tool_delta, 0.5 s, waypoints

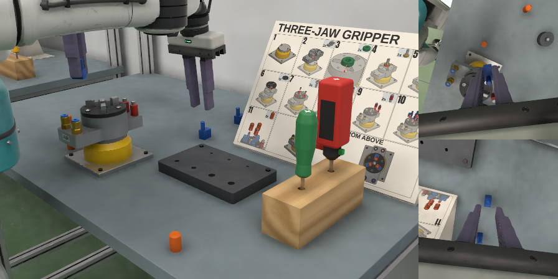R -26 323 1054, 6 99 9, -78 0 62, 31. L -290 228 1006, 1 100 1, 21 -2 98, 17. Base. Camera 414, -1 37 93, 100 3 0

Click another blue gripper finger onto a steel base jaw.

R501499543500497498500 L463461511500500505483 B500500500
